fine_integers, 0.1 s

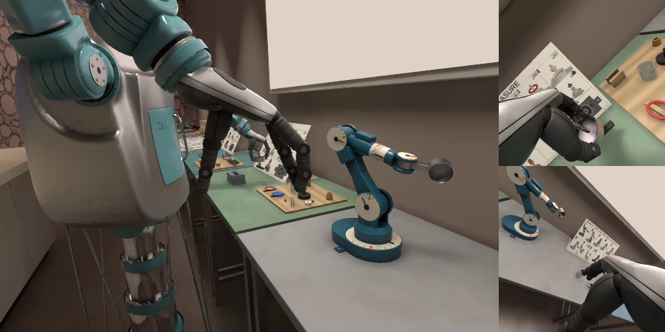R 346 -434 1163, 0 0 -100, 100 0 0, 96, tips 15 -12 123, 21 106 124, 4 106 125. L 364 577 983, 0 0 -100, -94 -34 0, 48, tips 16 -13 125, 21 -77 125, 4 -75 126. Base. Camera 359 -775 1264, -3 97 -23, 100 2 -7
34643,-43389,116337,22204,22224,10,9600,1503,-1191,12311,2122,10562,12426,404,10615,12531,36383,57660,98290,-25653,18065,2,4813,1568,-1278,12462,2120,-7651,12522,392,-7531,12551,0,0,0

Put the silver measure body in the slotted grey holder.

34648,-43393,116337,22204,22222,0,9600,1501,-1190,12311,2123,10560,12426,403,10614,12531,31872,60474,98289,-25678,18083,27,3364,1615,-2868,12264,2091,-6693,12363,417,-6783,12364,-9,20,1
